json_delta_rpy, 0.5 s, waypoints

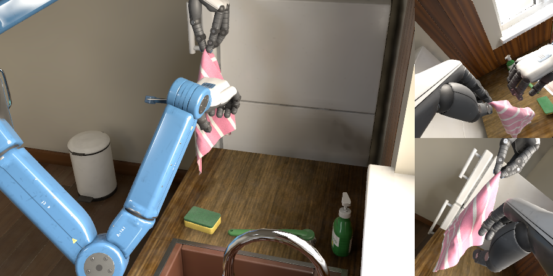R 684 -310 297, 27 30 -92, 70 59 40, 35, tips 21 38 177, 30 95 178, 6 95 178, -18 96 173, -39 98 155. L 748 -183 467, -13 -11 -99, -70 71 1, 0, tips 21 -56 178, 30 -75 179, 6 -70 179, -17 -70 173, -40 -73 155. Camera 106 -1440 1001, 38 77 -52, 88 -47 -4

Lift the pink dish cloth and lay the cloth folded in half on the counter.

{"right": {"position": {"x": -26.7, "y": -21.2, "z": 7.6}, "rotation": {"roll": 9.9, "pitch": 3.4, "yaw": -9.1}, "grip": 0.37, "thumb": {"thumb_x": 0.0, "thumb_y": -6.8, "thumb_z": 0.0}, "index": {"index_x": -0.1, "index_y": 7.5, "index_z": 0.1}, "middle": {"middle_x": 0.0, "middle_y": 7.4, "middle_z": 0.0}, "ring": {"ring_x": 0.0, "ring_y": 7.4, "ring_z": 0.0}, "little": {"little_x": 0.0, "little_y": 7.0, "little_z": 0.0}}, "left": {"position": {"x": -0.6, "y": -0.1, "z": 0.4}, "thumb": {"thumb_x": 1.9, "thumb_y": -19.6, "thumb_z": -6.7}, "index": {"index_x": -1.2, "index_y": 12.8, "index_z": -4.9}, "middle": {"middle_x": 0.4, "middle_y": 5.0, "middle_z": -2.5}, "ring": {"ring_x": 0.0, "ring_y": 0.1, "ring_z": 0.0}, "little": {"little_x": 0.1, "little_y": 0.0, "little_z": 0.0}}}
